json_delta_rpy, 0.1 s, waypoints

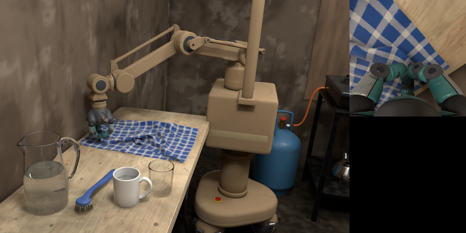R 552 559 30, -3 4 -100, 99 17 -2, 1, tips 0 -14 115, 8 5 112, -7 4 111. Camera -14 1713 592, 20 -91 -35, -97 -23 4

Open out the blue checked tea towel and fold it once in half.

{"arm": {"position": {"x": 0.5, "y": 2.5, "z": 10.4}, "rotation": {"roll": -0.7, "pitch": -0.2, "yaw": 0.0}, "thumb": {"thumb_x": 0.0, "thumb_y": 8.9, "thumb_z": -6.2}, "index": {"index_x": -9.0, "index_y": -5.0, "index_z": -9.2}, "middle": {"middle_x": 7.9, "middle_y": -5.0, "middle_z": -8.2}}}
